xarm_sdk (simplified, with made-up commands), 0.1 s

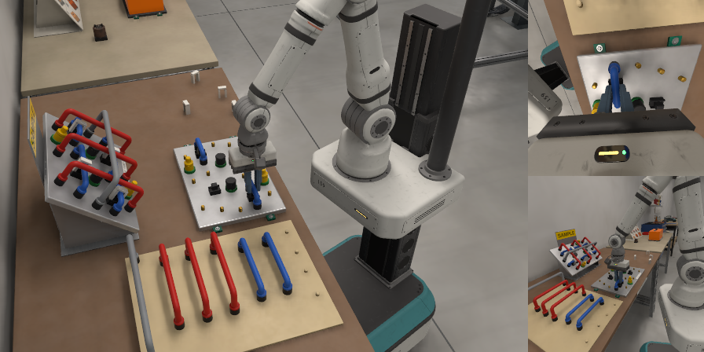R 394 -69 51, 0 0 -100, 94 -34 0, 12. Base. Camera 1025 784 978, -47 -60 -64, -79 62 0
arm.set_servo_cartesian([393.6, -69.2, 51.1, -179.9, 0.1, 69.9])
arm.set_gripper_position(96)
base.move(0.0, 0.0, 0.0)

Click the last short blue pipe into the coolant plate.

arm.set_servo_cartesian([393.8, -69.2, 54.9, -179.8, 0.0, 69.9])
arm.set_gripper_position(0)
